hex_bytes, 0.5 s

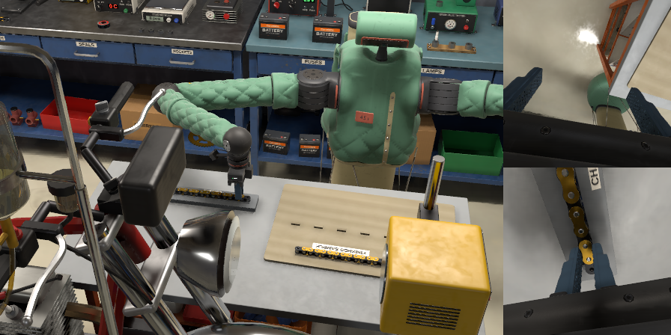R -55 1298 1571, 0 100 0, 19 0 98, 15. L 807 1063 1406, 0 100 0, -99 0 12, 110. Base. Camera 1342, -1 60 80, 100 1 0

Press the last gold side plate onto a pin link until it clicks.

8067FF800800800800B92800800800800800800000800800800
